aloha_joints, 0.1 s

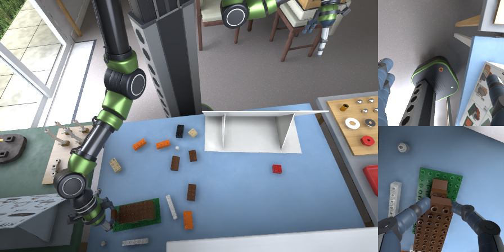R joints 63 7 76 34 -62 117, 335 -608 94, -3 1 -100, -98 18 3, 65, tips 0 -22 146, 12 100 131, -12 19 149. L joints 54 -7 120 42 -107 106, 328 440 262, 0 0 -100, 82 -58 0, 126, tips 0 75 145, 12 -74 147, -12 -74 147. Torso joints 763. Base. Camera 634 -374 863, -46 24 -86, 60 79 -10
[0.945, -0.122, 2.089, 0.738, -1.864, 1.843, 1.00, 0.000, 0.075, 0.145, 0.012, -0.074, 0.147, -0.012, -0.074, 0.147, 1.102, 0.130, 1.323, 0.595, -1.086, 2.041, 0.51, 0.000, -0.022, 0.146, 0.012, 0.100, 0.131, -0.012, 0.019, 0.149, 0.763, 0.000, 0.000, 0.000]

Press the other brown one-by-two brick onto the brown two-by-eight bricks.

[0.945, -0.122, 2.089, 0.738, -1.864, 1.843, 1.00, 0.000, 0.075, 0.145, 0.012, -0.074, 0.147, -0.012, -0.074, 0.147, 1.101, 0.136, 1.297, 0.602, -1.069, 2.029, 0.39, 0.000, -0.009, 0.142, 0.012, 0.100, 0.131, -0.012, 0.000, 0.142, 0.763, 0.000, 0.000, 0.000]
